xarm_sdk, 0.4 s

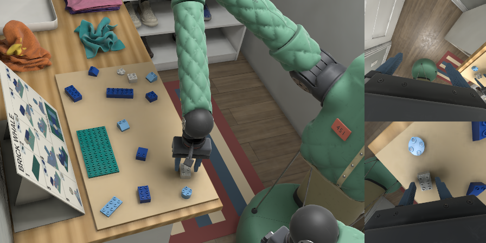R 579 -282 45, 0 0 -100, 79 -61 0, 50. L 720 151 240, 0 0 -100, 0 -100 0, 110. Camera 1238 229 1134, -52 -45 -73, -75 64 14
right.set_servo_cartesian([579.1, -281.5, 44.6, 179.8, 0.0, 52.5])
right.set_gripper_position(384)
left.set_servo_cartesian([719.7, 151.0, 240.2, -179.9, 0.1, 0.0])
left.set_gripper_position(850)

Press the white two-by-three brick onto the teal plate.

right.set_servo_cartesian([578.0, -281.2, 33.6, 179.7, -0.1, 52.5])
left.set_servo_cartesian([719.1, 150.7, 240.6, -179.9, 0.0, 0.0])
